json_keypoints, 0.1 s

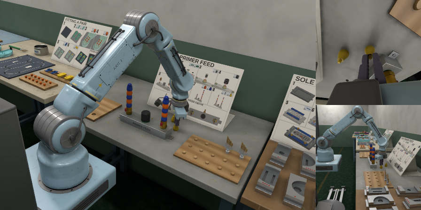R 576 -121 43, 0 0 -100, -77 -64 0, 10. Base. Camera -341 -562 662, 76 45 -47, 54 -84 7
{"arm": {"points": [576.3, -121.4, 163.3, 587.5, -111.8, 43.3, 564.3, -131.1, 43.4]}, "base": [0.0, 0.0, 0.000]}

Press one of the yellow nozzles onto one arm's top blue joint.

{"arm": {"points": [576.3, -121.3, 163.6, 587.5, -111.9, 43.6, 564.4, -131.0, 43.7]}, "base": [0.0, -0.1, 0.000]}
